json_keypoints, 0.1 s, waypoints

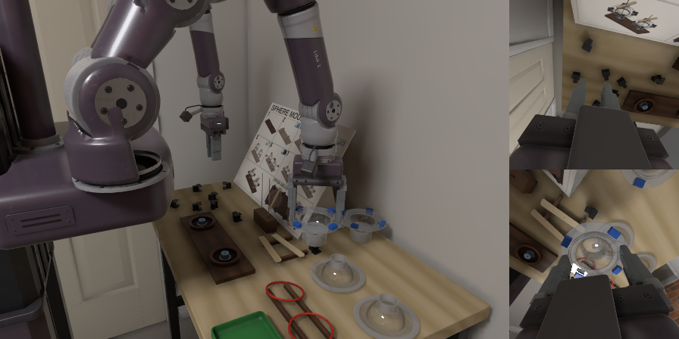R 428 -133 129, 1 0 -100, 84 -54 1, 85. L 348 323 133, -1 0 -100, 5 -100 0, 28. Base. Camera 47 -703 483, 37 86 -35, 92 -39 -1
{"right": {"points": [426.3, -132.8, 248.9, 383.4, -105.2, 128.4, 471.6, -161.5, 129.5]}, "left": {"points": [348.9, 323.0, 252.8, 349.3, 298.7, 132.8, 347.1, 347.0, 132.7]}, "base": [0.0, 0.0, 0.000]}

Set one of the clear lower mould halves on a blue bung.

{"right": {"points": [379.4, -109.8, 244.2, 336.1, -91.0, 124.1, 423.3, -128.1, 124.3]}, "left": {"points": [348.6, 323.2, 252.8, 349.0, 299.0, 132.8, 346.8, 347.4, 132.8]}, "base": [-0.4, 0.0, 0.000]}
